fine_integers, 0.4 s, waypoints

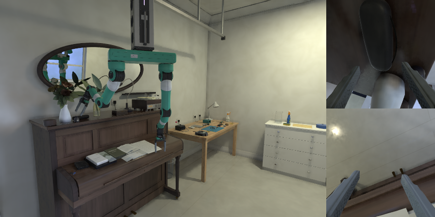R 175 -212 924, 0 0 -100, 0 100 0, 80. L 385 512 1308, 9 47 -88, -79 -51 -35, 80. Base. Camera -1428 350 1554, 93 -34 -13, -34 -94 0
17529,-21198,92352,-2,31415,-1,8000,38519,51151,130753,-23720,11958,1791,8000,0,0,0

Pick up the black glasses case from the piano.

17540,-21189,92354,-1,31415,0,8000,40330,52558,125777,-24850,12998,3155,8000,1,-17,0
